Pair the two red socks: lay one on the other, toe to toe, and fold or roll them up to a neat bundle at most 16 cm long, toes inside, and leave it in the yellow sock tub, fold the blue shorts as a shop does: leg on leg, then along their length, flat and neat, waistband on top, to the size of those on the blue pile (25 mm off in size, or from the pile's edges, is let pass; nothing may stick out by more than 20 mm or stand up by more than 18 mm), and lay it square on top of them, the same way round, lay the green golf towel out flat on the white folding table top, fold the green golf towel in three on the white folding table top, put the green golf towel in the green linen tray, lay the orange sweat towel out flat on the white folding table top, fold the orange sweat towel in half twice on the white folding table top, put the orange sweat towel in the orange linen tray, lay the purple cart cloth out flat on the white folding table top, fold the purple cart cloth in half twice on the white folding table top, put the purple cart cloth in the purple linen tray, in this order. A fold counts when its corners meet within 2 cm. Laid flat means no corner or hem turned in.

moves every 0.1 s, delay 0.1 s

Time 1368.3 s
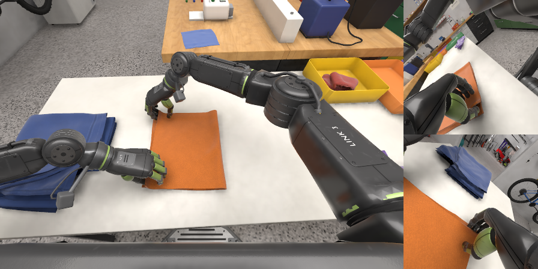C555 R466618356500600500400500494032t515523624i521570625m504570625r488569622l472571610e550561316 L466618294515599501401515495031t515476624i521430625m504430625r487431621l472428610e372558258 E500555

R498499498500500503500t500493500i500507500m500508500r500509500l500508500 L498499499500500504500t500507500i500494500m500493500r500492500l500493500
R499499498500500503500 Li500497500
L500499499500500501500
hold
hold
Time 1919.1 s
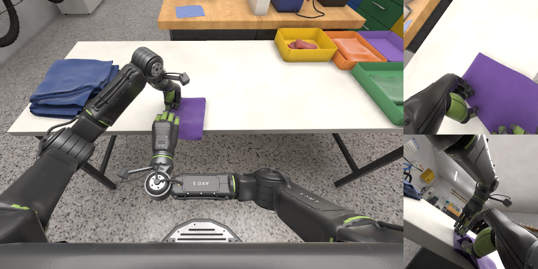C555 R471613343500556583501417556030t515525624i521569626m504570625r488570621l472571609e548610286 L474619365490596474464472411026t515474624i521433625m504433625r487432622l473430609e423587302 E500555

R501500506499500500500 Li500497501
R501500506498500500500
R500501505
R501501505499500500500 Li501497501
R501501504499500500500
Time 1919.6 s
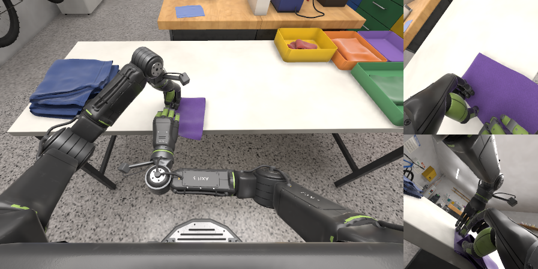C555 R471614346500558581500419558030t515525624i521569626m504570625r488570621l472571609e548610287 L474619365490596474464472411026t515474624i520433625m505433625r487432622l473430609e423587302 E500555

R501502503499500500500
R501502502499500500500
R501502502499500500500
hold
hold
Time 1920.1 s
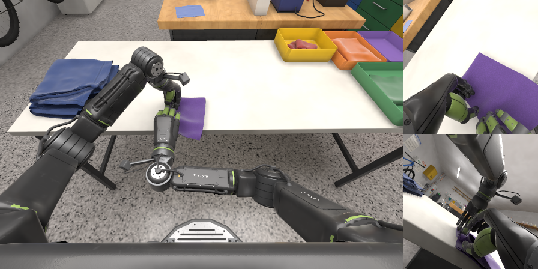C555 R471616348500560580500420560030t515525624i521569626m504570625r488570621l472571609e548609287 L474619365490596474464472411026t515474624i521433626m505433625r487432622l473430609e423587302 E500555

R500499499
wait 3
R501500499
R501501499
R501502499
R501502499
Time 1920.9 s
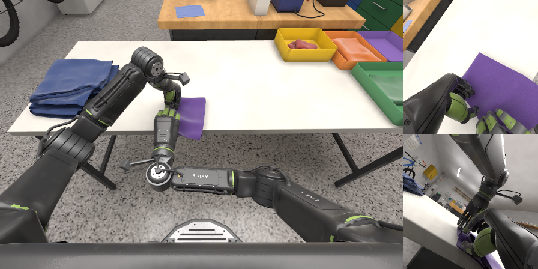C555 R471616348500560580500420560029t515525624i521569626m504570625r488570621l472571609e548609287 L474619365490596474464472411026t515474624i521433626m505433625r487432622l473430609e423587302 E500555

R501502500
R501501500 Li500497500
Rt499496501
R501501500
Rt499495501 Li500497500
Rt499494501
hold
Rt499493501 Li500497501m499500500
Rt499492501
Lt500497499i500499500r500504500l500505500
Rt499491501 Lt500500501i500500501r501500500l500501500
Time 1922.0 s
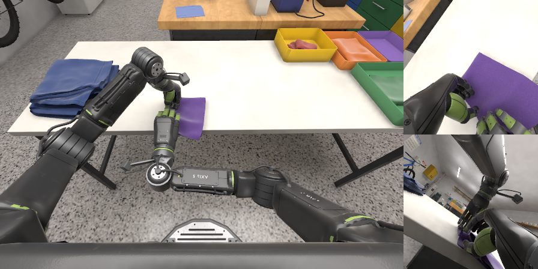C555 R471617348500560580500420560027t515527624i521569626m504570625r488570621l472571609e548610287 L474619365490596474464472411026t515474624i521432625m504433625r487432622l473430609e423587302 E500555

Rt499491501 Lt500501500r500499500
Rt499490501 Lr500498500l500498500
hold
Rt499490501
Rt499490501 L501499500
Rt499489501 L501499501
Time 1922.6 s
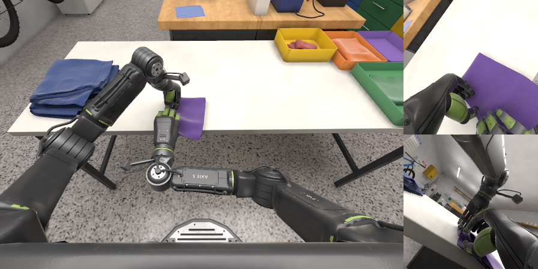C555 R471617348500560580500420560028t515526624i521569626m504570625r488570621l472571609e548610287 L474619366490596474464472411026t515474624i521434626m504433625r487432622l473431609e423587302 E500555

Lt500499500i500498500
Rt499489501 L500499502
Rt499489501 L500500502i501497500
Rt499488501 L501500502
hold
